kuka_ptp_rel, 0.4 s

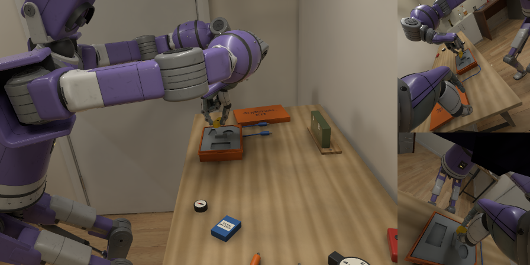R joints 129 23 -97 72 132 -96 -103, 494 -54 86, -1 0 -100, -89 46 1, 8, tips 15 32 124, 16 64 125, 6 45 63, -10 43 56. L joints 116 40 -70 65 114 -90 -73, 584 190 91, 0 0 -100, 15 99 0, 22, tips 16 -21 125, 15 -72 126, 7 -43 74, -10 -40 66. Torso joints 306. Base. Camera 307 -918 451, 14 90 -41, 97 -20 -11

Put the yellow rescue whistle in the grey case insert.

R: PTP_REL {A1 -1.60, A2 -6.36, A3 -0.03, A4 -2.99, A5 -2.17, A6 -2.73, A7 -5.84}
R: GRIP(0.0)
L: PTP_REL {A1 -0.10, A2 -0.04, A3 -0.03, A4 -0.05, A5 -0.03, A6 0.06, A7 -0.05}
